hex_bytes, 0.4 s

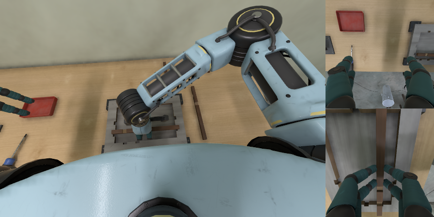R -71 492 126, 0 100 0, 10 0 -100, 10, tips 19 -12 131, 19 14 131, -19 14 131, -19 -13 130. L -437 297 133, 0 100 0, 100 0 10, 112, tips 19 66 131, 19 -66 131, -19 -66 131, -19 66 131. Base. Head -6 66. Camera 555, 0 91 41, 100 0 0

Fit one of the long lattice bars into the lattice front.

7E680E83D8007FB7E9FFF800800800800800800800800800800800800800800800800800800000800800800800800800800800800800800800800800800800800
